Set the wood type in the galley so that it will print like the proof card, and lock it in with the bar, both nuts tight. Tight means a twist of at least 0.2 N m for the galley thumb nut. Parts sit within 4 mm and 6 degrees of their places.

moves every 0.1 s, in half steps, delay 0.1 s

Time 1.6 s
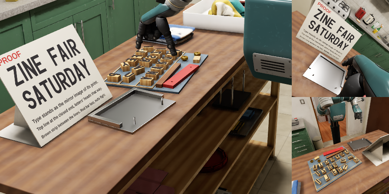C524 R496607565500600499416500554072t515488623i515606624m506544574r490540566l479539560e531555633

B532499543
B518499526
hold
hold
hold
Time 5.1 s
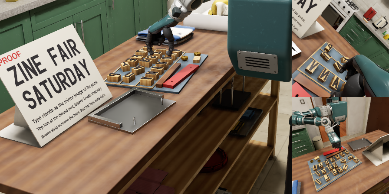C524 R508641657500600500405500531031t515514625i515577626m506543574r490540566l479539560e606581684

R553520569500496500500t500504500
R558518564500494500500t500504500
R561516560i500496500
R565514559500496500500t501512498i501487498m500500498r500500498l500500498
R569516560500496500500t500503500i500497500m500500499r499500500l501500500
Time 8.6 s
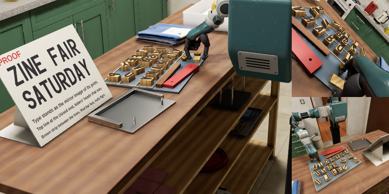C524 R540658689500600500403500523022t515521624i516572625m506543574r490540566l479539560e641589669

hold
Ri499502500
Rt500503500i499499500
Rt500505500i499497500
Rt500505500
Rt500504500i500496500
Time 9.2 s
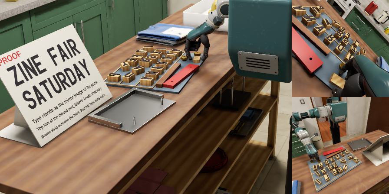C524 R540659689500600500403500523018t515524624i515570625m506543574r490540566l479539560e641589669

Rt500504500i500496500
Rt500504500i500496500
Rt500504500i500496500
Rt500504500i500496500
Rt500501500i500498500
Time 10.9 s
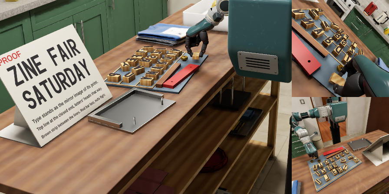C524 R540654689500600500403500523008t515530624i515564625m507543565r491541558l479541553e643589668

R491470486498496500500
R483478474498492500500
R474480460500486500500m500501499r500501499
R465480445500482500500
R453480434500476500500
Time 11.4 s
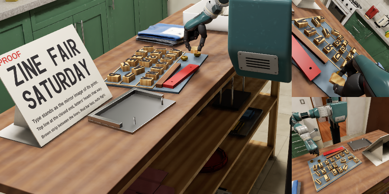C524 R536647683500600500401500516009t515530624i515564625m507545563r490542556l478541551e640588670

R443486424500474500500
R436494417500470500500
R437498415500470500500
R441498415500470500500
R443498414500470502500
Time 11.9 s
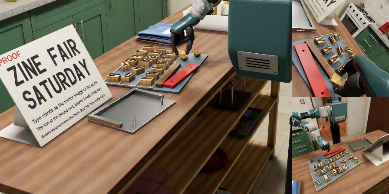C524 R522645664501600500400501492009t515530624i515564625m507545562r490542556l478541551e624586679

R444498410500470502500
R444498410500470500500
R444496410500470500500
R443498414500470500500
R445500416500470502500
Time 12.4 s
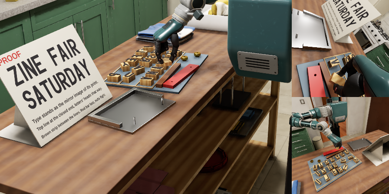C524 R507645643500600500406500467009t515530624i515564625m507545562r490542556l478541551e601584685

R442502418500470502500
R442502418500470500500
R441500415500470500500
R443498416500470502500
R443498416500470502500
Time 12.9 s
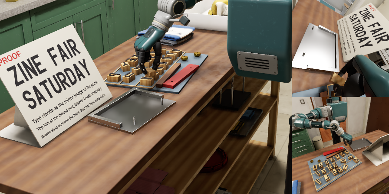C524 R493645622501600500418501443009t515530624i515564625m507545562r490542556l478541551e574585684

R445498416500470500500
R445500414500470500500
R449504415500472502500
R453512422500474502500
R459514434500478502500
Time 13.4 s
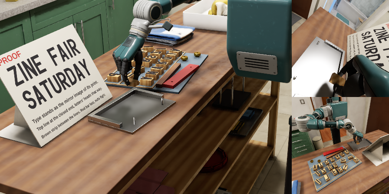C524 R479646602500600500435500424009t515530624i515564625m507545562r490542556l478541551e550588675

R468516450500484500500
R479514467500490500500
R488518481500494500500
R496524491
R500528498
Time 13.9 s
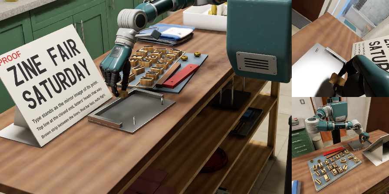C524 R472650593501600500444500417009t515530624i515564625m507545562r490542556l478541551e542592670

R502522500500500502500e489446495
R502514498t502514496r500501499
hold
R503504497
hold
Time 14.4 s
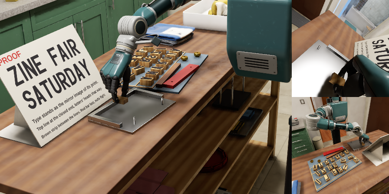C524 R472654593500600500444500417009t516530624i515564625m507545562r490543556l478541551e540585669

hold
R498504498
R496510499502498500500
R496516501
R500516502
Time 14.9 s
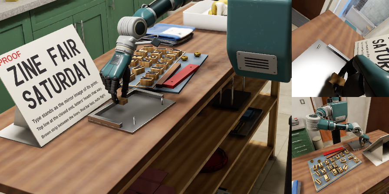C524 R472655593500600500445500417009t516530624i515564625m507545562r490543556l478541551e540586669

R500516500502500502500
R500512498
R498508498
R500504498t501510497i501490497
R500502498t500503499i500497499
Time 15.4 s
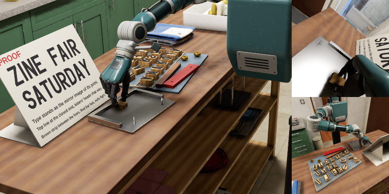C524 R471659594499600501445500417009t516530624i515564625m507545562r490543556l478541551e540588669

Rt500499500i500501500
Rt500499500i500501500
Rt500498500i500502500
Rt500498500i500502500
Rt500496500i500504500
Rt500496500i500503500m500499503r500498502l500499502
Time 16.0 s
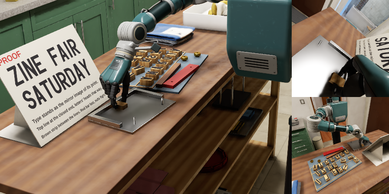C524 R471659594499600501445500417015t516527624i515568625m507545562r490543556l478541551e540588669

Rm500498507r500499503l501497503
Rt499498500m500498508r500500505l500498505
Ri500501500m500500506r500499506
Rm500500502r500499503l501499503
Rm500500502r500500502l501500502
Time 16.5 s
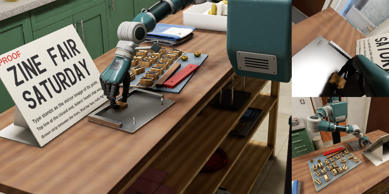C524 R471659594499600501445500417019t515523624i515571625m507543571r490541563l479538557e540588669

Rm500500502r500500502
Rm500500502l500500501
Rm500501502r500500502l500500502
Rr500500502
hold
Rr500499501
R503500497
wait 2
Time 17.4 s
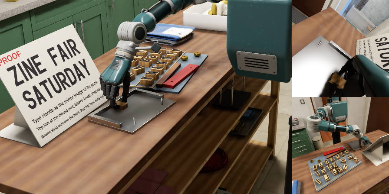C524 R472659594499600501445500417019t515523624i515571625m507544574r490540566l479539560e540588669

R500500498
hold
R500498498500500498500
R501492496498498498500
R500484498
R500476500498500500500
R500472500
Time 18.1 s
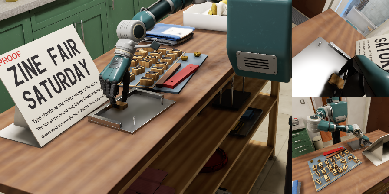C524 R471656594500600500445500416019t515523624i515571625m507544574r490540566l479539560e540587669

R500470498
R502470502500502500500
R506472511500506500500
R511476527500510498500t500499500e523478515
R515476542500516500500
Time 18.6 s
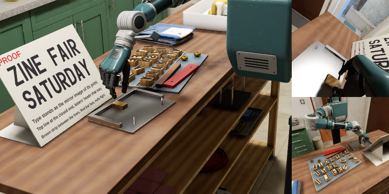C524 R472649597500600500442500418020t515523624i515571625m507544574r490540566l479539560e543583671

R520478560500522500500t500498500i500501500
R524482577500528500500
R527486592502534498500t500498500i500502500
R530494599502536498500e583488534
R531498601500536500500t500498500i500502500
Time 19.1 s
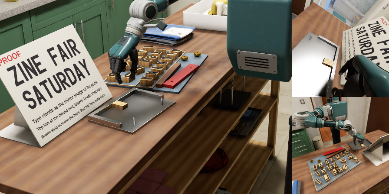C524 R478645617500600500424500435023t515521624i515573625m507544574r490540566l479539560e560579680

R533502601500536500500
R531500603500538500500t500498500i500502500e584500520
R529500601502538500500
R528498598502536500500t500498500
R530500599500536498500i500501500
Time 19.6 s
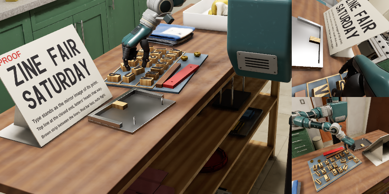C524 R486646643499600500407499463026t515518624i515575625m507544574r490540566l479539560e581580685

R529498602500538498500t500498500i500502500
R528500604500538498500e561500501
R527500604502536500500
R529500602502536500500
R529498602502538500500
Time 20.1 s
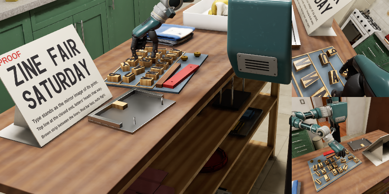C524 R492646670500600499400500494029t515517624i515577625m507544574r490540566l479539560e596581685

R529496602500538500500e535500497
R525498600500536500500
R524504595502534498500
R523512583502530498500
R520510570502526500500
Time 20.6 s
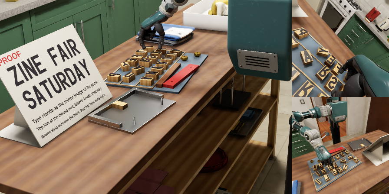C524 R499647695500600499403500525029t515517624i515577625m507544574r490540566l479539560e603582685

R518510551502520500500
R513512534502514500500
R506514518500508500500
R503518507500504500500
R502518498
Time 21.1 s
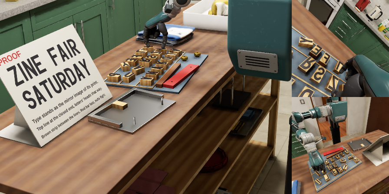C524 R501650703500600499407500535029t515517624i515577625m507544574r490540566l479539560e604583685

R503516497
R501510496
R501504496
hold
hold
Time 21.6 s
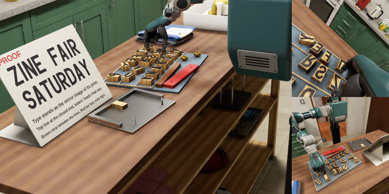C524 R502653703500600500406500535029t515517624i515577625m507544574r490540566l479539560e604584685

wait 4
R498496498
hold
hold
hold
R503502497
R503506495
R503510495
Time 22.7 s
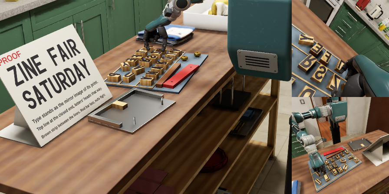C524 R501653703500600500406500535029t515517624i515577625m507544574r490540566l479539560e604584685

R503512497
R501512496
R501510496
R501506496
R503504497
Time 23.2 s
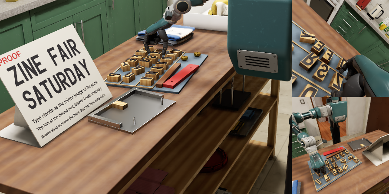C524 R502656703500600500406500535029t515517624i515577625m507544574r490540566l479539560e603584685

hold
hold
hold
Rt501505500i500496500
hold
Rt500505500i500496500
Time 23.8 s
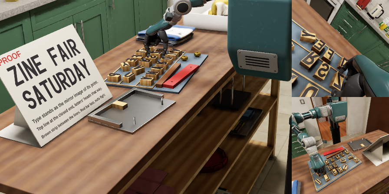C524 R502657703500600500406500535025t515520624i515575625m507544574r490540566l479539560e603584685

Rt500501500i500499500
Rt500505499i501494499m500500499r500500499l500501499
Rt501511498i502489498m500500497r500500497l500500497
Rt501514497i502486497l501500497
Rm500500497r500500497l501500497
Ri501486498m500500497r500500497l501501497
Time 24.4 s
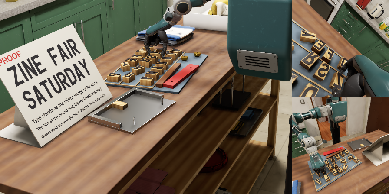C524 R502657703500600500406500535022t515521624i516573625m507544571r490540563l479539557e603584685

Rm500500497r500500497
Rm500500497r500500497l500500498
Ri501486497m500500497r500500497l500500498
hold
Rm500500497r499501498l500501498
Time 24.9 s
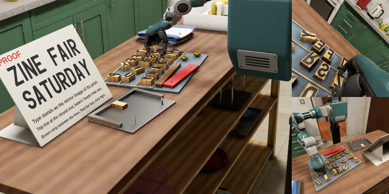C524 R502657703500600500406500535022t515521624i515573625m507544566r491540559l479540553e603584685

R499494496
R499488496
R499480496t501514497m500501498r500501499l500501499
R500474498
R500466498
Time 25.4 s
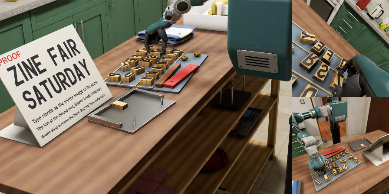C524 R502654703500600500406500535023t515521624i515573625m507545563r490541557l479541551e604584685

R501464496r500502499
R499468487500502500500
R497474477
R492480459500504500500e496490499
R490484443
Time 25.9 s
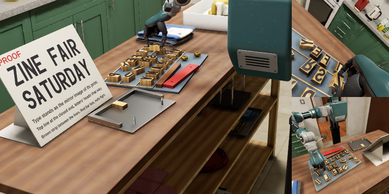C524 R501647700500600500407500536023t515521624i515573625m507545562r490543556l478542551e605582684

R486486423500506500500
R483490410500506500500
R482494396500506500500
R481496389500506498500e460490504
R479494389500508498500
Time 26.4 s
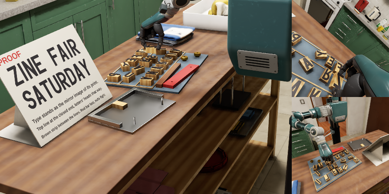C524 R497645680500600500409500541023t515521624i515573625m507545562r490543556l478542551e599581685

R478492393500508500500
R481494391500508500500
R483498390500508500500
R480500387500508500500e411492493
R478500387500508500500
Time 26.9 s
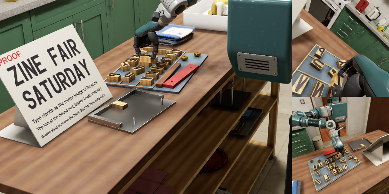C524 R492644653500600500412500547023t515521624i515573625m507545562r490543556l478542551e581579685

R480502387500506500500
R483504388500506500500e397498474
R486504395500508500500
R485504400500508500500
R488508415
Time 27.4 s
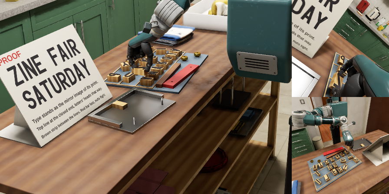C524 R488644626500600500415500553023t515521624i515573625m507545562r490543556l478542551e554579677

R489510430500504500500e432506465
R494512452
R497514467500502500500
R499516484
R501518494
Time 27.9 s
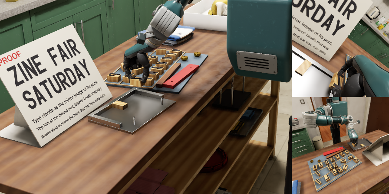C524 R486647612500600500417500555023t515521624i515573625m507545562r490543556l478542551e543581671

R502516498
R500514498
hold
hold
hold
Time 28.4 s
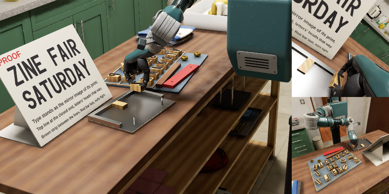C524 R486651612500600500417500556023t515521624i515573625m507545562r490543556l478542551e542583671

R502504498
R500508500502500502500
R500514500
R500516498
R501518496
R499516496
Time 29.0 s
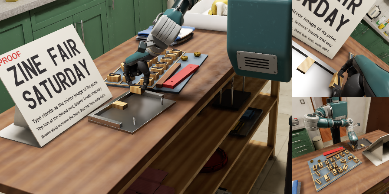C524 R485654613499600500417499555023t515521624i515573625m507545562r490543556l478542551e542585671

R499512496
R500508498
hold
R502504500t501510498i501490498
Rt500503500i500497500e500494500
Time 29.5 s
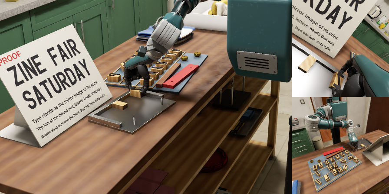C524 R485656612498600500417499555023t515521624i515573625m507545562r490543556l478542551e542586670

Rt500499500i500501500
Ri500502500
Rt500499500i500503500
Rt500499500i500504501
R500502498t500497500i499506501
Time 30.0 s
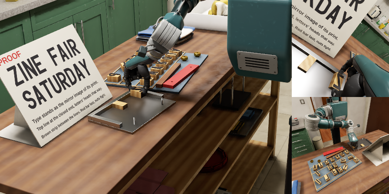C524 R485656612498600500417498555026t515518624i516573625m507545562r490543556l478542551e542585670

Ri499507501
Ri499507500
Ri500507500
Ri500506500
hold
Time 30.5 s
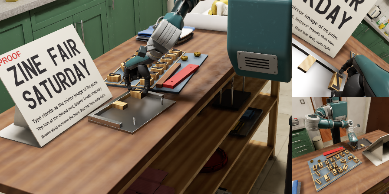C524 R485656613498600500417498555031t515515624i515578625m507545562r490543556l478542551e542585670

hold
Rt500501500
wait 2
R498496500i500502500
R498490500499500496500
R498480500m500500501r500500501l500500501
R501472496t500499500i500498500m500499504r500500503l500500502
R503468497m500499506r500499504l500499503
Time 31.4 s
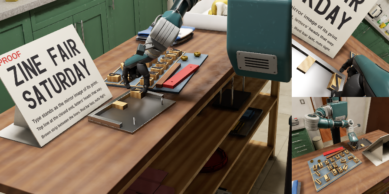C524 R485654613500600500417500555032t515516624i515581625m507545563r490543557l478542551e542584671

R505470497i500498500m500500506l501498506
R505474505m500500506r500497504
R509480516500498500500m500499505r500498504l500500503
R511482535500494500500r500498503l500500502
R513484552500492500500m500500502r500500502e566484537
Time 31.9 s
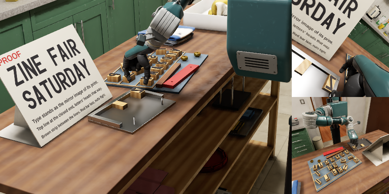C524 R486647615500600500416500555031t515515624i515579625m507543573r490540563l479540558e547580674

R517486571500488500500r500500502
R521490582500486500500t500501500i500499500r500501502l500499501
R522494595500486500500t500500501
R521498603500486500500t500500501l500500501e618498532
R522500607500484500500t500499500
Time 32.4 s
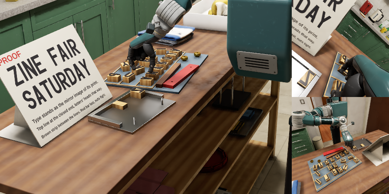C524 R491645636500600500411500545031t515515625i515579625m507544574r490540566l478539559e572579683

R522500605502484500500t500500499
R523500603502484500500
R523500603500484500500e588504501
R525500604500484502500
R525500602500484502500t500501500i500499500
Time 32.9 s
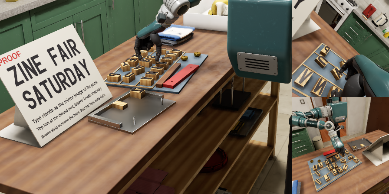C524 R496645663501600500405501532031t515515624i515578625m507544574r490540566l478539560e596580685

R525500600502484500500e556504496
R521498601502484500500
R521498601502484500500
R522500599500484500500
R522498597500484500500
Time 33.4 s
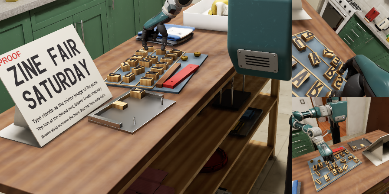C524 R501645689500600500402500519030t515516624i515578625m507544574r490540566l478539560e606581684

R521502591502484500500
R521508580502486500500
R520510570502490500500
R514512550500492500500
R508514530
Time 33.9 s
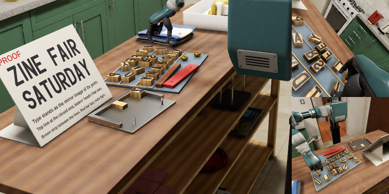C524 R506647710500600500400500508030t515516624i515578625m507544574r490540566l478539560e606583684

R504518511
R504520501
R501520494
R501516494
R499508496
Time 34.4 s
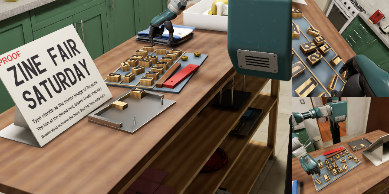C524 R507652713500600499400500506030t515516624i515578625m507544574r490540566l478539560e605584684

R501502496
hold
hold
R501502496502498500500
R501508496502498498500
R501512494
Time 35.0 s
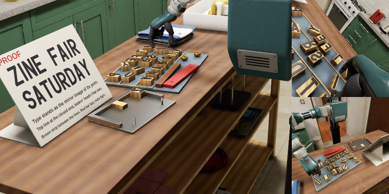C524 R507653713500600500400500506030t515516624i515578625m507544574r490540566l478539560e605585684

R501514496
R501512496
R501510496
R501506494
R501504494
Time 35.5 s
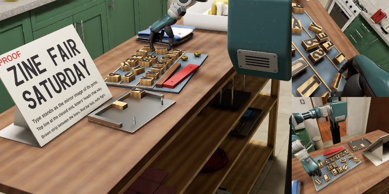C524 R507657713500600500400500506030t515516624i515578625m507544574r490540566l478539560e604585684

hold
hold
Rt500502500i500497500
Rt500504500i500495500
Rt500504500i500495500
Rt500504500i500495500
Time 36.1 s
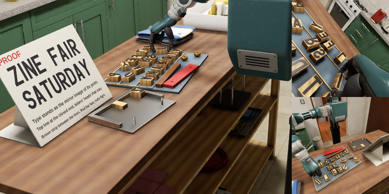C524 R507657712501600500400500506026t515518624i515574625m507544574r490540566l478539560e604585684

Rt500501500i500498500
Rt501505499i501494499m500500499r500500499l500500499
Rt500510499i501490498m500500497r500500497l501500497
Rt500511499i501489498
Rt500512498i501488498m500500497r500500497l501501497
Rt501512498m500500497r500500497l501500497
